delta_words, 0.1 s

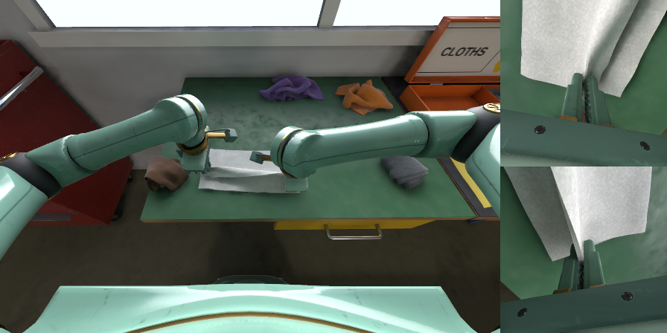R 121 441 255, 19 93 32, -2 -32 95, 3. L -127 441 284, 0 99 13, -5 13 -99, 5. Base. Head 0 57. Camera 1280, 0 84 54, 100 0 0

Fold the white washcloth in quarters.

R right 1 down 10 near 3 tipnear 3 tipleft 2 close 3 L left 2 down 10 near 5 tipnear 1 open 2 E501500
